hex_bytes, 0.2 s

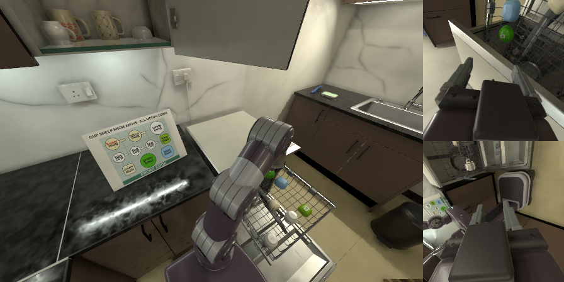R 503 613 -260, -34 71 61, 35 70 -62, 42. L 348 595 524, 38 72 58, -68 64 -36, 89. Base. Head 60 40. Camera 1498, 0 64 77, 100 0 0

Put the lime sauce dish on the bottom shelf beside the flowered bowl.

8008008008008008008DFA1A79093D82391CACF0D0800800800800800
